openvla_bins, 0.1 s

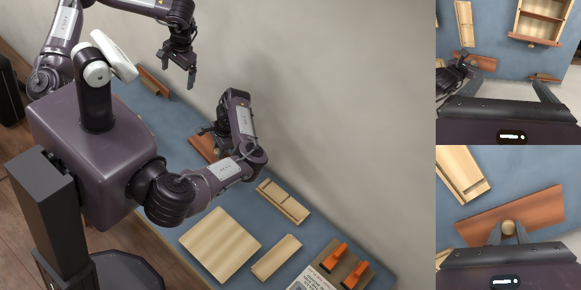R 1 25 1679, -13 61 78, -41 -75 51, 29. L -135 -231 1512, -13 61 78, -72 -60 35, 110. Base. Camera 1367, 13 -61 -78

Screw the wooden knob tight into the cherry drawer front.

128 128 128 128 128 128 96 128 128 128 128 128 128 255 128 128 128
